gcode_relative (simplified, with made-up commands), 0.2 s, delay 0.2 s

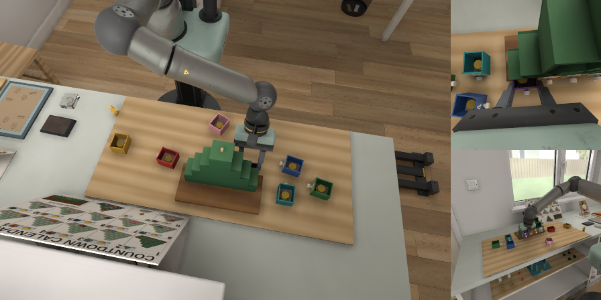R 502 389 55, 46 1 -89, 2 -100 0, 47. Base. Camera 855 366 819, -45 -7 -89, -18 98 2

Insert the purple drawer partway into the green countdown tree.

G91 G1 X0.0 Y0.0 Z0.0 A0.0 B0.0 C0.0 S61.6
